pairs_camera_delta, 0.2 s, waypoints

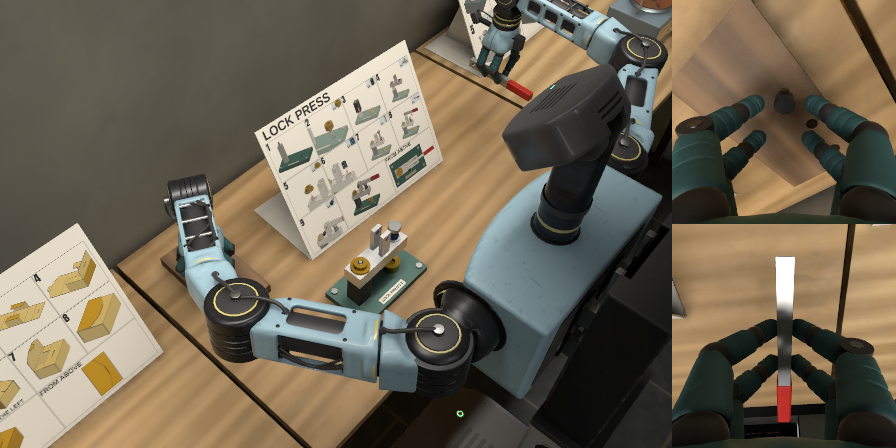R 370 -352 1586, 0 63 77, 73 -53 43, 6, tips 19 -11 131, 19 12 131, -19 11 131, -19 -11 131. L -252 91 1343, 0 63 77, -100 7 -6, 33, tips 19 25 131, 19 -24 131, -19 -25 131, -19 25 131. Base. Camera 1156, 0 -63 -78

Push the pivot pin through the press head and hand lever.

R: position x=+0 y=+0 z=+0 grip=-6 thumb thumb_x=+0 thumb_y=+13 thumb_z=-5 index index_x=+0 index_y=-21 index_z=-10 middle middle_x=+0 middle_y=-21 middle_z=-10 ring ring_x=+0 ring_y=+20 ring_z=-10 | L: position x=+0 y=+0 z=+0 grip=-8 thumb thumb_x=+0 thumb_y=-5 thumb_z=+0 index index_x=+0 index_y=+4 index_z=+0 middle middle_x=+0 middle_y=+5 middle_z=+0 ring ring_x=+0 ring_y=-4 ring_z=+0 | base forward=+0 left=+0 turn_left=+0.0
